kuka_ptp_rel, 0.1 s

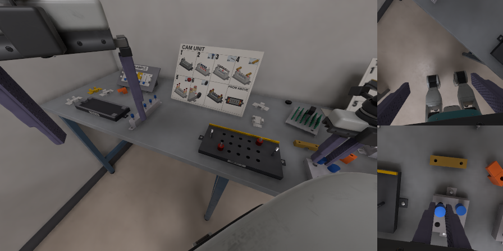R joints 59 137 -67 129 -72 78 -138, 158 -513 54, 0 0 -100, -74 -67 0, 21. L joints 111 14 -68 90 -67 115 -94, 371 31 249, 0 0 -100, 0 -100 0, 128. Torso joints 280. Base. Head -26 43. Camera 145 -36 405, 66 -32 -68, -44 -90 0

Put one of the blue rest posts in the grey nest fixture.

R: PTP_REL {A1 0.15, A2 0.54, A3 1.09, A4 -0.30, A5 0.93, A6 1.07, A7 -0.50}
R: GRIP(0.0)
